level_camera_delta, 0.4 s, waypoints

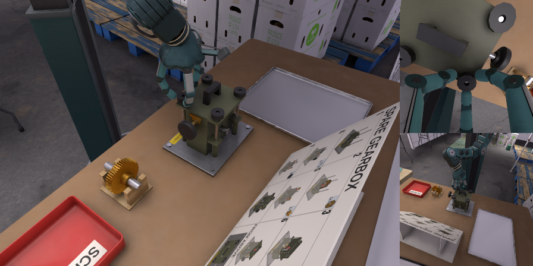R -37 405 538, 0 100 0, -65 0 -76, 34, tips 0 -26 152, 22 12 151, -22 13 152. Base. Camera 571, 1 70 71, 100 -1 0

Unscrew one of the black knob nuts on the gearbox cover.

R500492500500524500504t500499500i502501501m498501500 B500500500
